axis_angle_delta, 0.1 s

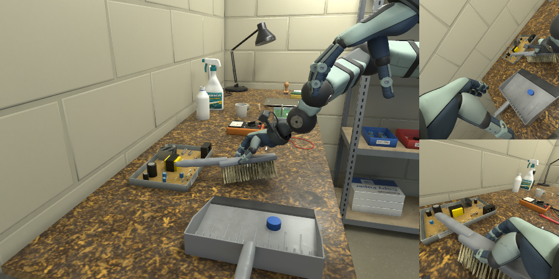R 675 -3 64, 56 35 -75, 47 -88 -6, 29, tips 16 17 104, 12 59 105, 2 57 105, -11 53 102. L 470 261 312, 1 0 -100, -100 0 -1, 81, tips 13 10 103, 18 -89 104, 3 -89 105, -11 -90 102. Camera 555 720 394, 26 -90 -35, -96 -27 -2

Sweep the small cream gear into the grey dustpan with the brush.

right position: -0.6 1.8 0.0; rotation: 0.21 -0.04 0.98 2.0; gripper: 1.4; thumb: -0.2 3.9 -1.7; index: 0.5 -2.8 -1.1; middle: 0.1 -1.1 -0.4; ring: 0.0 -0.4 -0.1
left position: 0.0 0.0 0.0; rotation: 0.99 -0.07 -0.11 0.1
